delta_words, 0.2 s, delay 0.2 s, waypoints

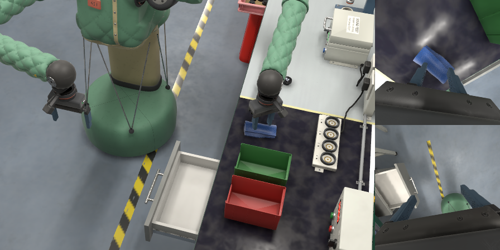R -367 1243 1117, 0 100 0, -96 0 27, 110. L 294 1366 1220, 0 100 0, -93 0 -36, 50. Camera 2172, 1 75 66, 100 -1 0

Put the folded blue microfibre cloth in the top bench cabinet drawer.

R right 0 tipaway 0 L left 1 cw 25
